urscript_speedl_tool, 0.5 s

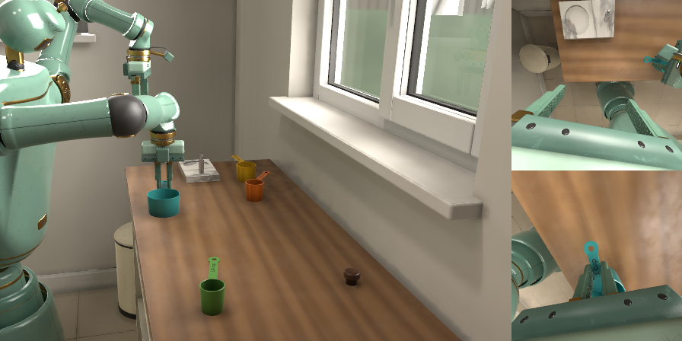R -237 486 1375, 0 100 0, 99 0 13, 15. L -333 296 1574, 0 100 0, 2 0 -100, 110. Base. Camera 541, 1 30 95, 100 -3 0

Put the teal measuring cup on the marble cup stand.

speedl(in_tool([0.002, 0.000, -0.032, 0.00, 0.00, 0.01]), a=5) # right
rq_move(233) # right
speedl(in_tool([0.000, 0.000, 0.000, 0.00, 0.00, 0.00]), a=5) # left
rq_move(0) # left
set_base([0.000, 0.000, 0.000])
